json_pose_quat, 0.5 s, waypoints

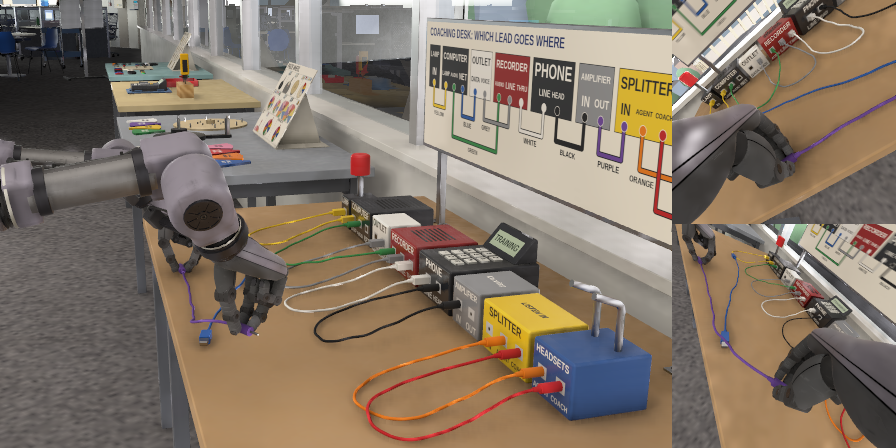R 485 -233 883, -6 7 -100, 78 62 0, 7, tips 15 36 124, 21 58 125, 5 58 125, -12 43 55, -28 40 51. L 454 251 815, -3 0 -100, -100 -3 3, 7, tips 15 -37 124, 21 -59 125, 5 -58 125, -11 -40 58, -27 -38 54. Base. Camera 321 -1259 1291, 27 93 -26, 96 -28 0
{"right": {"position": [0.485, -0.233, 0.883], "rotation": [0.044, -0.434, -0.900, -0.019], "gripper": 0.007, "thumb": [0.015, 0.036, 0.124], "index": [0.021, 0.058, 0.125], "middle": [0.005, 0.058, 0.125], "ring": [-0.012, 0.043, 0.055], "little": [-0.028, 0.040, 0.051]}, "left": {"position": [0.454, 0.251, 0.815], "rotation": [0.011, 0.719, -0.695, -0.012], "gripper": 0.007, "thumb": [0.015, -0.037, 0.124], "index": [0.021, -0.059, 0.125], "middle": [0.005, -0.058, 0.125], "ring": [-0.011, -0.040, 0.058], "little": [-0.027, -0.038, 0.054]}, "base": [0.000, 0.000, 0.000]}

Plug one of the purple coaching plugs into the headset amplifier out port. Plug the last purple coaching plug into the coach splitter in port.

{"right": {"position": [0.487, -0.224, 0.895], "rotation": [0.050, -0.406, -0.912, -0.022], "gripper": 0.000, "thumb": [0.017, 0.058, 0.116], "index": [0.020, 0.045, 0.120], "middle": [0.005, 0.047, 0.120], "ring": [-0.012, 0.042, 0.056], "little": [-0.027, 0.040, 0.051]}, "left": {"position": [0.454, 0.244, 0.862], "rotation": [0.015, 0.694, -0.719, -0.010], "gripper": 0.000, "thumb": [0.018, -0.058, 0.116], "index": [0.021, -0.047, 0.121], "middle": [0.005, -0.048, 0.120], "ring": [-0.011, -0.041, 0.057], "little": [-0.027, -0.039, 0.051]}}
